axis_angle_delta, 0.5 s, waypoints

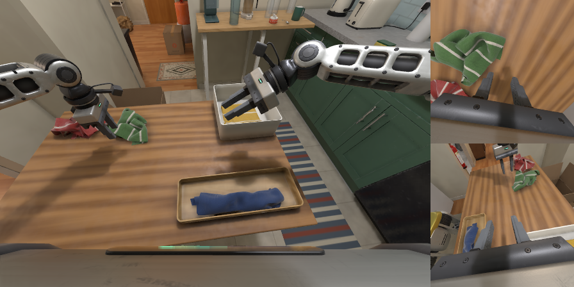R 426 -36 1067, -11 81 -58, 99 13 0, 38. L 441 358 961, 0 0 -100, -97 -24 0, 39. Base. Head 0 54. Camera 113 0 1340, 58 0 -81, 0 -100 0

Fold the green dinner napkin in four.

right position: 0.0 0.0 0.0
left position: -0.7 0.1 -3.2; rotation: 0.00 0.00 -1.00 33.7
base: 0.0 0.0 0.0
